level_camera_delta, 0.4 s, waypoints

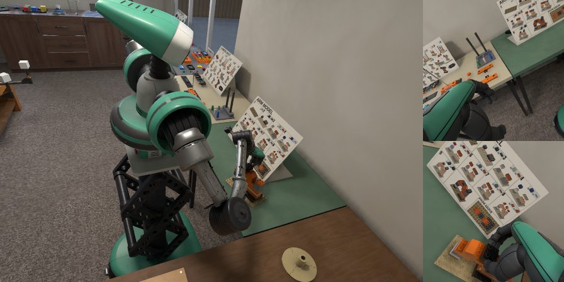R 252 735 807, 0 100 -6, 80 4 60, 25, tips 15 26 124, 24 66 126, 7 66 125, -10 43 56, -22 41 51. L -265 741 1298, 10 98 -14, -91 3 -41, 50, tips 15 -14 124, 24 -79 125, 7 -79 125, -10 -40 66, -21 -39 59. Base. Camera 884, 7 60 79, 99 -11 0

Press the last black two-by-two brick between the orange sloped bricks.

R500502500503500502485t503530489i498484495m499484494r500499500l500500500 L501500501501500500501t500500500r500500499l500500500 B500500499
